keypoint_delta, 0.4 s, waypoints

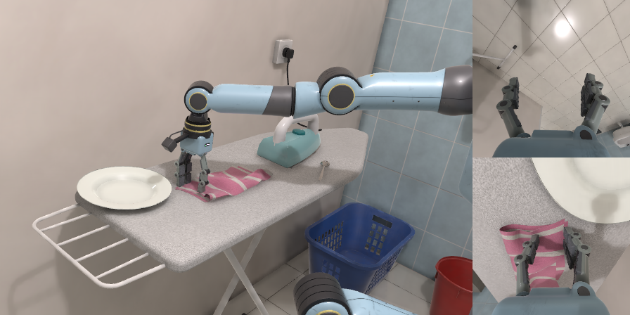R -44 536 1055, 1 100 -1, -80 1 60, 46. L 169 649 509, 0 100 0, 7 0 -100, 104. Camera 1426, 5 39 92, 99 -12 0

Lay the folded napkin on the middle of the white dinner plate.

R506480494505500497491500506 L501500500
